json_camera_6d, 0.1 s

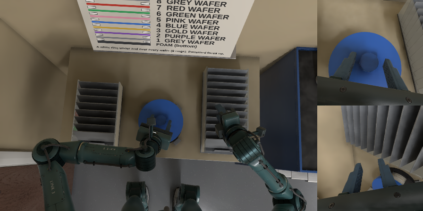R 210 24 957, -17 -48 86, 23 83 51, 33. L 7 56 1009, 22 -49 84, 95 31 -7, 56. Base. Camera 1957, 0 -17 -98
{"right": {"position": [0.210, 0.024, 0.957], "rotation": [0.959, -0.283, 0.034, 0.226, 0.829, 0.512], "gripper": 0.033}, "left": {"position": [0.007, 0.056, 1.009], "rotation": [0.226, -0.812, -0.537, 0.948, 0.310, -0.069], "gripper": 0.056}, "base": [0.000, 0.000, 0.000]}

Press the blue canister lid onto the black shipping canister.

{"right": {"position": [0.210, 0.024, 0.957], "rotation": [0.959, -0.283, 0.033, 0.226, 0.829, 0.512], "gripper": 0.033}, "left": {"position": [-0.019, 0.049, 0.983], "rotation": [0.225, -0.812, -0.538, 0.949, 0.307, -0.067], "gripper": 0.056}, "base": [0.000, 0.000, 0.000]}
